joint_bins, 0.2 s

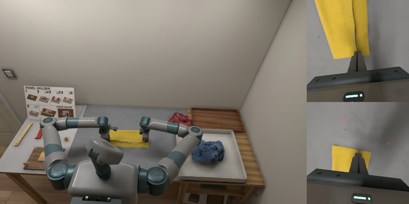R joints 76 37 -87 117 -108 89 -14, 548 -150 23, 11 0 -99, -99 -6 -11, 3. L joints 80 37 -93 119 -108 86 -5, 534 146 21, 11 0 -99, -99 -4 -11, 3. Torso joints 659. Base. Camera -354 -232 1349, 71 2 -70, 5 -100 2

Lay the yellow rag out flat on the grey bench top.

129 126 129 119 140 131 121 10 128 127 130 121 139 129 121 9 128 128 128 128
